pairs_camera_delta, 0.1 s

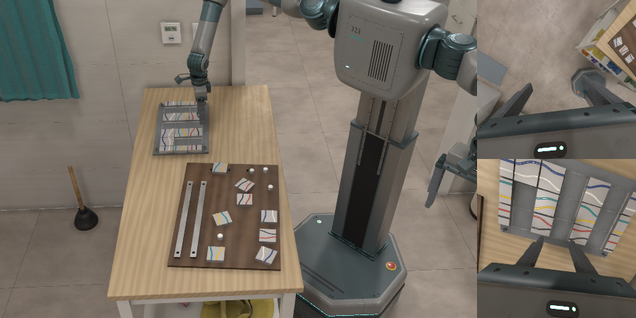R -157 -181 2051, 0 76 65, -17 -64 75, 66. L 484 126 1059, 0 76 65, -73 -44 52, 128. Base. Camera 1262, 0 -76 -65

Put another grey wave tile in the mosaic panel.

R: position x=+35 y=+48 z=-56 rotation rx=+0.0 ry=-6.5 rz=-5.6 | L: position x=+0 y=+0 z=+0 rotation rx=+0.1 ry=+0.0 rz=+0.0 | base forward=+0 left=+0 turn_left=+0.0
